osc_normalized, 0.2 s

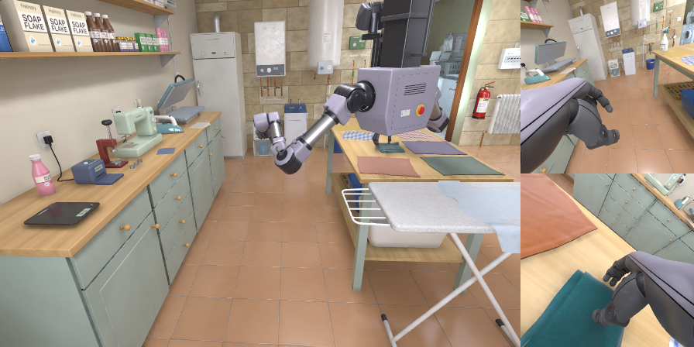R 423 -480 869, -12 -13 -98, 44 88 -17, 55, tips 15 11 124, 24 82 126, 5 82 125, -14 82 122, -35 82 110. L 520 321 1002, 11 -45 -89, -96 17 -21, 20, tips 15 -22 124, 23 -71 125, 5 -44 75, -11 -40 66, -27 -38 60. Base. Camera -846 1063 1459, 83 -40 -39, -45 -89 -4

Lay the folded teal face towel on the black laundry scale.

[0.000, 0.011, -0.087, -0.019, 0.011, -0.010, -0.16, 0.000, 0.000, 0.000, 0.000, 0.000, 0.000, 0.000, 0.000, 0.000, 0.000, 0.000, 0.000, 0.000, 0.000, 0.000, 0.000, 0.000, 0.000, 0.000, 0.000, 0.000, 0.59, 0.000, 0.000, 0.000, 0.000, 0.000, 0.000, 0.000, 0.000, 0.000, 0.000, 0.000, 0.000, 0.000, 0.000, 0.000, 0.000, 0.000, 0.000]
